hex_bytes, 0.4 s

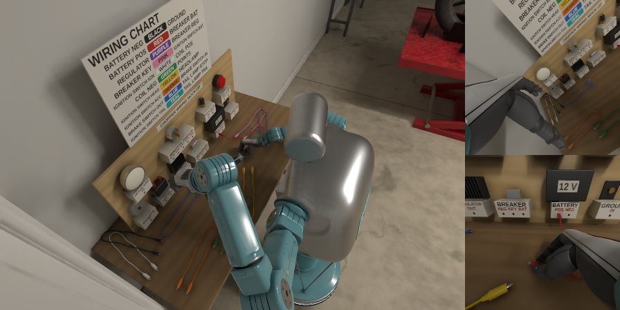R -25 1114 874, -47 76 -44, -69 0 73, 0, tips 17 35 124, 17 56 126, 7 44 64. L -146 644 381, 0 100 0, 87 0 -49, 96, tips 15 12 123, 21 -106 124, 4 -106 125. Base. Camera 1927, -5 78 62, 100 6 0

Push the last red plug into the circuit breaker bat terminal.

8BF80672581F81487AFFF8017B48207EC85082E80180D803800800800800800800000800800800800800800800800800800800800
